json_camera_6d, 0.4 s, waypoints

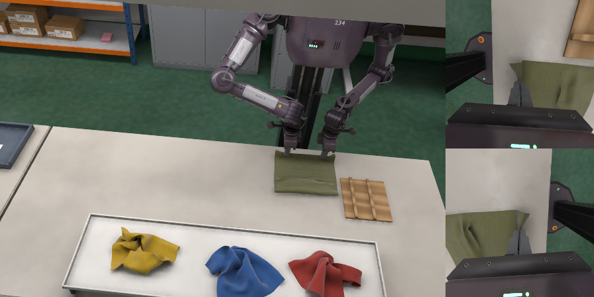R 275 16 1788, -3 69 72, 8 -72 69, 2. L 432 28 1783, -4 69 72, -8 71 -70, 2. Base. Camera 2130, 3 -69 -72
{"right": {"position": [0.275, 0.016, 1.788], "rotation": [-0.996, -0.076, 0.035, 0.079, -0.718, 0.691], "gripper": 0.002}, "left": {"position": [0.432, 0.028, 1.783], "rotation": [0.996, 0.084, -0.030, -0.081, 0.714, -0.695], "gripper": 0.002}, "base": [0.000, 0.000, 0.000]}

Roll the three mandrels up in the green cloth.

{"right": {"position": [0.274, 0.008, 1.750], "rotation": [-0.996, -0.079, 0.033, 0.079, -0.718, 0.691], "gripper": 0.004}, "left": {"position": [0.432, 0.019, 1.745], "rotation": [0.996, 0.083, -0.031, -0.081, 0.715, -0.695], "gripper": 0.005}, "base": [0.000, 0.000, 0.000]}
